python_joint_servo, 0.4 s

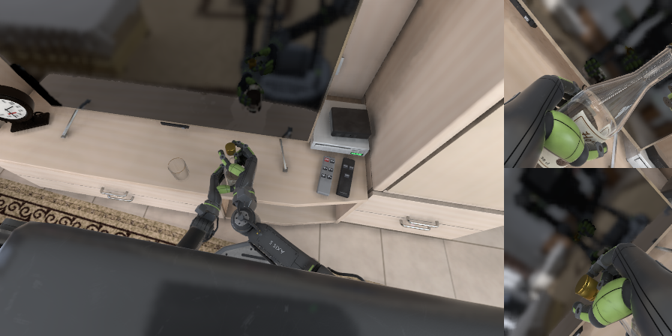R joints 7 -3 -59 72 -98 -44 -163, 440 144 238, 61 79 0, 79 -61 0, 20, tips 15 22 125, 15 72 126, 6 43 74, -10 40 66, -21 39 60. L joints -2 -3 2 45 162 -48 -82, 442 126 87, 67 -74 0, -74 -67 -2, 56, tips 17 -12 124, 20 -83 125, 3 -83 125, -13 -83 121, -28 -86 109. Torso joints 206. Camera 84 12 809, 47 8 -88, 17 -98 0
right.servo_j([0.116, -0.055, -1.024, 1.255, -1.714, -0.766, -2.841])
right.gripper.move(0.020)
right.move_thumb(0.015, 0.022, 0.125)
right.move_index(0.015, 0.072, 0.126)
right.move_middle(0.006, 0.043, 0.074)
right.move_ring(-0.010, 0.040, 0.066)
right.move_little(-0.021, 0.039, 0.060)
left.servo_j([-0.032, -0.047, 0.034, 0.782, 2.831, -0.844, -1.423])
left.gripper.move(0.056)
left.move_thumb(0.017, -0.012, 0.124)
left.move_index(0.020, -0.083, 0.125)
left.move_middle(0.003, -0.083, 0.125)
left.move_ring(-0.013, -0.083, 0.121)
left.move_little(-0.028, -0.086, 0.109)
torso.move(0.206)

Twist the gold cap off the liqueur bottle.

right.servo_j([0.117, -0.055, -1.025, 1.255, -1.715, -0.765, -2.840])
right.gripper.move(0.000)
right.move_thumb(0.024, 0.078, 0.098)
right.move_index(0.021, 0.045, 0.119)
right.move_middle(0.005, 0.037, 0.061)
right.move_ring(-0.010, 0.038, 0.059)
right.move_little(-0.020, 0.038, 0.055)
left.servo_j([-0.035, -0.048, 0.034, 0.789, 2.830, -0.839, -1.425])
left.gripper.move(0.042)
left.move_thumb(0.019, -0.066, 0.104)
left.move_index(0.020, -0.051, 0.118)
left.move_middle(0.005, -0.066, 0.121)
left.move_ring(-0.012, -0.074, 0.120)
left.move_little(-0.027, -0.083, 0.109)
